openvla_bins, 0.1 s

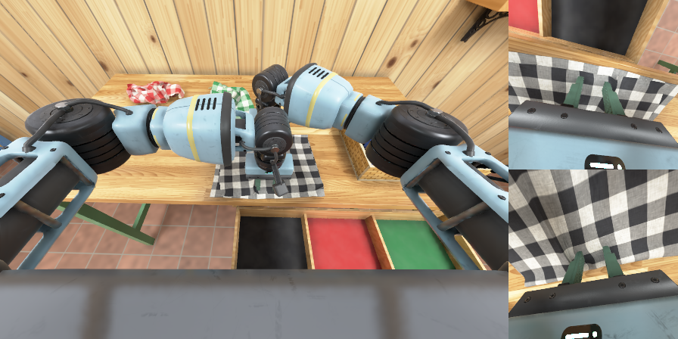R 39 -96 595, -1 57 82, -100 -2 1, 36. L 36 48 494, 1 57 82, -100 -1 2, 36. Base. Head 0 55. Camera 1247, 0 -57 -82

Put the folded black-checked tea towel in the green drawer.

128 125 123 128 128 128 83 128 126 124 128 128 129 84 128 128 128 128 128
